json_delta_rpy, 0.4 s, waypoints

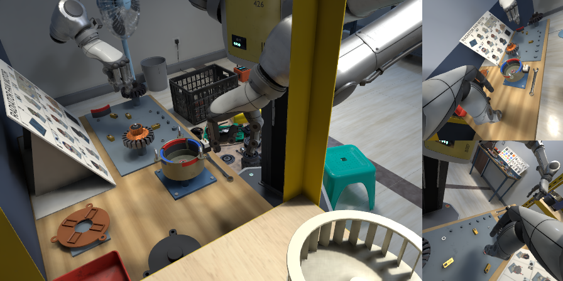R 519 -156 140, 0 0 -100, -31 95 0, 12, tips 15 30 134, 17 70 136, 6 48 81, -11 43 71. L 550 321 165, 0 0 -100, -58 82 0, 31, tips 13 -18 134, 16 -83 135, 7 -47 80, -11 -44 71. Base. Camera 930 704 553, -53 -63 -56, -72 69 -8

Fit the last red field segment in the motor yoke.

{"right": {"position": {"x": 20.3, "y": -120.5, "z": -28.5}, "rotation": {"roll": -0.3, "pitch": -0.4, "yaw": -26.8}, "thumb": {"thumb_x": -0.4, "thumb_y": 0.0, "thumb_z": 0.0}, "index": {"index_x": -0.8, "index_y": 0.6, "index_z": 0.1}, "middle": {"middle_x": 0.3, "middle_y": -0.1, "middle_z": -0.8}, "ring": {"ring_x": 0.0, "ring_y": 0.3, "ring_z": 0.0}}, "left": {"position": {"x": -0.1, "y": -0.5, "z": 0.6}, "thumb": {"thumb_x": 0.2, "thumb_y": 0.0, "thumb_z": 0.0}, "index": {"index_x": 0.2, "index_y": 0.1, "index_z": 0.0}, "middle": {"middle_x": -0.8, "middle_y": 0.5, "middle_z": -0.2}, "ring": {"ring_x": 0.0, "ring_y": 0.5, "ring_z": -0.6}}}
